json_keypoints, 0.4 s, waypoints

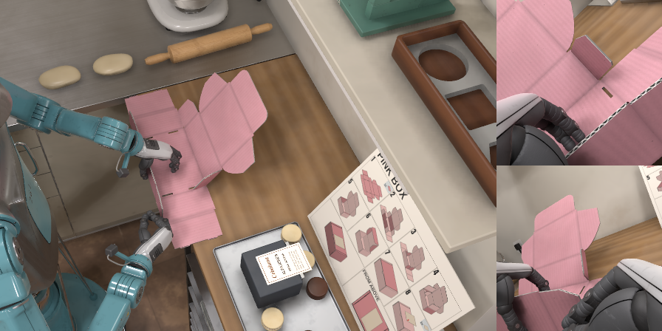R 369 -71 953, 2 94 -34, 100 0 7, 0, tips 15 40 125, 21 52 126, 4 52 125. L 440 68 927, 0 -1 -100, -100 0 0, 61, tips 15 -7 124, 20 -83 125, 4 -83 125. Base. Camera 242 -851 2353, 25 50 -83, 93 -37 6
{"right": {"points": [366.3, -183.7, 993.9, 359.1, -71.0, 952.2, 379.1, -71.0, 953.5], "thumb": [15.4, 40.0, 125.1], "index": [21.1, 51.6, 126.1], "middle": [4.4, 51.8, 125.4]}, "left": {"points": [439.7, 68.3, 1047.0, 399.2, 67.8, 927.0, 479.9, 67.7, 926.9], "thumb": [14.9, -6.9, 124.5], "index": [20.4, -82.7, 125.0], "middle": [3.5, -82.6, 124.6]}, "base": [0.0, 0.0, 0.000]}

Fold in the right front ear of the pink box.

{"right": {"points": [387.6, -165.6, 993.4, 380.3, -53.2, 950.7, 400.2, -53.0, 952.4], "thumb": [18.3, 67.2, 112.5], "index": [19.2, 33.2, 117.2], "middle": [4.4, 43.7, 121.1]}, "left": {"points": [440.7, 67.9, 1040.8, 398.9, 67.9, 921.6, 477.4, 67.7, 920.0], "thumb": [15.1, -8.9, 124.6], "index": [20.9, -81.8, 125.3], "middle": [3.8, -81.7, 125.3]}, "base": [-0.1, 0.0, 0.000]}
